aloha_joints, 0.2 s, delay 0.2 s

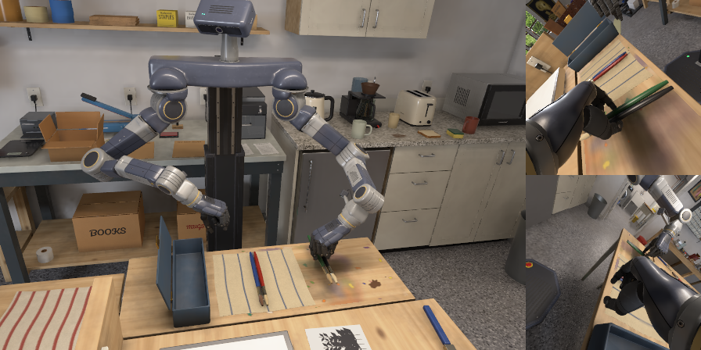R joints 73 50 -108 115 79 -60 -50, 313 -71 79, 0 13 -99, 2 99 13, 17, tips 15 25 124, 15 69 125, 6 43 74, -10 40 66, -21 39 60. L joints 57 57 -81 72 92 -81 -82, 472 236 52, 0 0 -100, 1 100 0, 13, tips 15 -27 124, 15 -65 125, 7 -45 62, -10 -43 56, -22 -42 51. Torso joints 664. Base. Camera 1335 -173 777, -87 21 -44, 21 98 5
[1.002, 0.989, -1.410, 1.255, 1.611, -1.411, -1.430, 0.14, 0.015, -0.027, 0.124, 0.015, -0.065, 0.125, 0.007, -0.045, 0.062, -0.010, -0.043, 0.056, -0.022, -0.042, 0.051, 1.276, 0.881, -1.892, 1.999, 1.386, -1.051, -0.867, 0.17, 0.015, 0.025, 0.124, 0.015, 0.069, 0.125, 0.006, 0.043, 0.074, -0.010, 0.040, 0.066, -0.021, 0.039, 0.060, 0.664, 0.000, 0.000, 0.000]

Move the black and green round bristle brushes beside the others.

[0.851, 0.976, -1.423, 1.327, 1.567, -1.309, -1.241, 0.00, 0.016, -0.037, 0.121, 0.017, -0.055, 0.122, 0.007, -0.045, 0.063, -0.010, -0.043, 0.056, -0.021, -0.041, 0.051, 1.278, 0.881, -1.894, 1.999, 1.386, -1.050, -0.869, 0.17, 0.015, 0.025, 0.124, 0.015, 0.069, 0.125, 0.006, 0.043, 0.074, -0.010, 0.040, 0.066, -0.021, 0.039, 0.060, 0.664, 0.000, 0.000, 0.000]
